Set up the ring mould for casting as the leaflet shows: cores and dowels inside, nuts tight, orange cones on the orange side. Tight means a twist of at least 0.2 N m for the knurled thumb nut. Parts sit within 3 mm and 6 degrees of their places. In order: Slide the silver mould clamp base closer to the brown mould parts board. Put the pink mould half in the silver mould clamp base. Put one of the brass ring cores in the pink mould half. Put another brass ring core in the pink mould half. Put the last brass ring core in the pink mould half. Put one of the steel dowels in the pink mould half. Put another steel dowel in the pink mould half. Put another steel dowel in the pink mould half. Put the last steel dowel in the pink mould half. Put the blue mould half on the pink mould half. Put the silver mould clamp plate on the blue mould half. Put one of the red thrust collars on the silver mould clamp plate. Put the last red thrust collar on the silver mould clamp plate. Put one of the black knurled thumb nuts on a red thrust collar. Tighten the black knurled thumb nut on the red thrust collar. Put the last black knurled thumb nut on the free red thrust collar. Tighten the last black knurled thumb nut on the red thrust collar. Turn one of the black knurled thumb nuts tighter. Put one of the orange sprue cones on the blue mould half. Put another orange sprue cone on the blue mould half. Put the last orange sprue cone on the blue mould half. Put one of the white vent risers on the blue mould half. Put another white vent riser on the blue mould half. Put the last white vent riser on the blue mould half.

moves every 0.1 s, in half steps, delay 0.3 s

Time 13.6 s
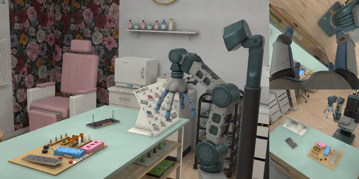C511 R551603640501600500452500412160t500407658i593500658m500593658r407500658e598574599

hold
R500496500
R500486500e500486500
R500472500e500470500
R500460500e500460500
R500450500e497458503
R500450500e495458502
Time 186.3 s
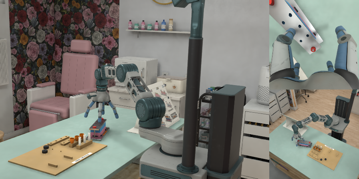C511 R452644753499600500502500600154t500413659i596500656m500585659r404500656e491567694

R491480484m500488500r512500500
R481472468500496500500t500511499i489500499m500489499r511500499
R471474450501486498500t500512500i490500499m500489499r510500499
R461482436501474498500t500513501i489500500m500489500r511500500
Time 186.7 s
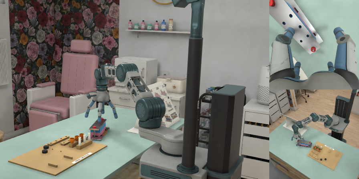C511 R451643753499600500502500600154t500414658i587500658m500587658r412500658e491567693

R454488423498462499500t500513500i488500500m500488500r512500500
R451490415498452499500t500512500i488500500m500487500r512500500
R448490410500446500500t500511500i488500500m500488500r512500500
R445494407500440500500t500512500i488500500m500488500r512500500
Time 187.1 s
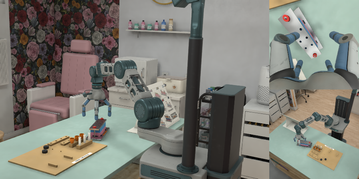C511 R445639741500600500489500599125t500429658i574500657m500573657r426500658e489561686

R443496407498436499500t500512500i488500500m500488500r512500500
R444500409498432499500t500512500i488500500m500488500r512500500
R446500410500428500500t500512500i488500500m500488500r512500500
R444500411500426500500t500512500i488500500m500488500r512500500
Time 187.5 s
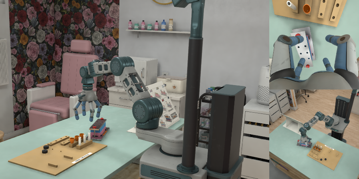C511 R435637725499600500454500589099t500442658i561500657m500561657r438500658e485556675

R443500413500426500500t500513500i488500500m500488500r512500500
R445502414498426499500t500513500i488500500m500488500r512500500
R448504410498428499500t500511500i488500500m500488500r513500500
R449508408500430500500t500506500i488500500m500488500r513500500
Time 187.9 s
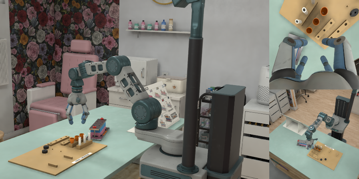C511 R421637703500600500412500548065t500460658i545500658m500545658r454500658e480554666

R448508410500430500500t500503499i496500499m500496499r504500499
R448510410500434500500t500506498i492500497m500492497r507500497
R448512410499438502500t500502499i498500499m500498499r502500499
R448514412499444502500t500503499i494500499m500494499r507500499
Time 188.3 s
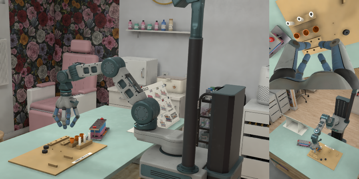C511 R411638686501600499400501503041t500472658i533500658m500532658r467500658e475555658

R449518419500452500500t500503499i494500499m500495499r506500499
R454522429500462500500
R463522443500472500500t500496502i502500502m500502502r498500502
R473520457499482502500t500495502
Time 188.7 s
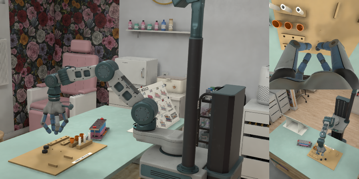C511 R398641665501600500411500454030t500476656i526500656m500526656r474500656e468558650

R481520470499490502500
R489516483
R496508494m500501500r499500500
R500500500500500500500
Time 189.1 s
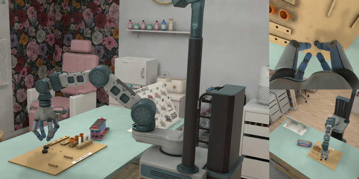C511 R391646654501600500422500438033t500474657i526500657m500526657r474500657e461564643

hold
hold
R501510496
R504522495
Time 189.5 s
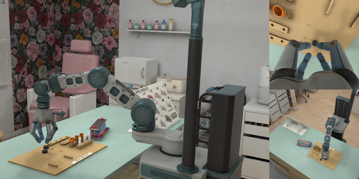C511 R390647652501600500422500437034t500473658i527500658m500527657r473500658e460565642

R504534495
R501542496499500502500
R501544498
R500540500
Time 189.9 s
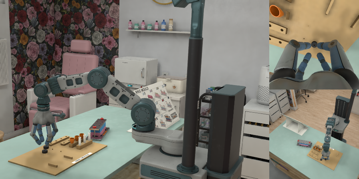C511 R390650652501600500422500437034t500473658i527500658m500527657r473500657e459565642

R499530502
R502522501
R502512501
hold
